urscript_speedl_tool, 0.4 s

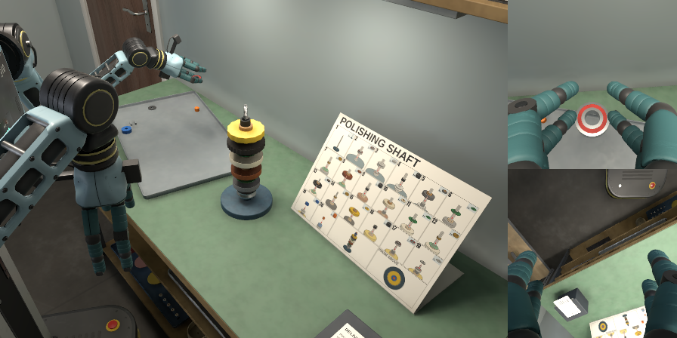R -208 459 452, 0 100 0, -20 0 98, 112, tips 19 -66 131, 19 66 131, -19 66 131, -19 -66 131. L -186 578 1291, 70 50 50, 58 0 -81, 28, tips 19 23 131, 19 -22 131, -19 -25 132, -19 25 132. Base. Camera 812, 0 60 80, 100 0 0

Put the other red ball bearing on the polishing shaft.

speedl(in_tool([0.000, 0.000, 0.000, 0.00, 0.00, 0.00]), a=5) # right
rq_move(0) # right
set_thumb([0.000, 0.000, 0.000]) # right
set_index([0.000, 0.000, 0.000]) # right
set_middle([0.000, 0.000, 0.000]) # right
set_ring([0.000, 0.000, 0.000]) # right
speedl(in_tool([0.039, 0.197, -0.128, -0.49, -0.03, 0.29]), a=5) # left
rq_move(190) # left
set_thumb([0.000, 0.000, 0.000]) # left
set_index([0.000, 0.000, 0.000]) # left
set_middle([0.000, 0.003, -0.002]) # left
set_ring([0.000, -0.003, -0.002]) # left
set_base([0.000, 0.000, 0.000])
